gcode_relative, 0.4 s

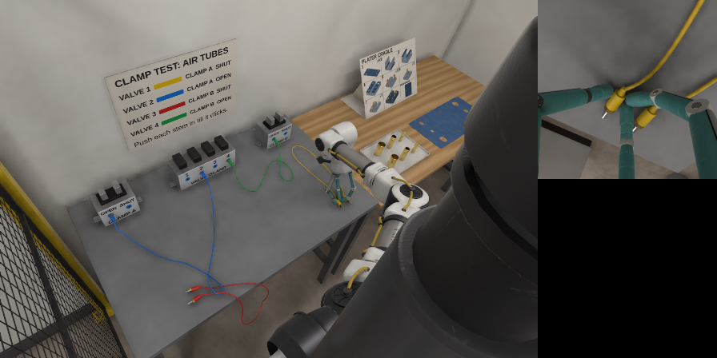R 409 -682 872, -29 1 -96, -3 -100 0, 11, tips 0 -24 199, 4 3 199, -6 3 200. Base. Camera -12 76 1955, 47 -42 -78, -59 -81 8

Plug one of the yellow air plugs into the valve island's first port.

G91 G1 X-0.1 Y-0.5 Z2.2 A0.0 B0.0 C0.0 S0.0
M100 (thumb) 0.0 6.7 -1.8
M100 (index) -7.0 -3.5 -3.0
M100 (middle) 7.0 -3.5 -2.6
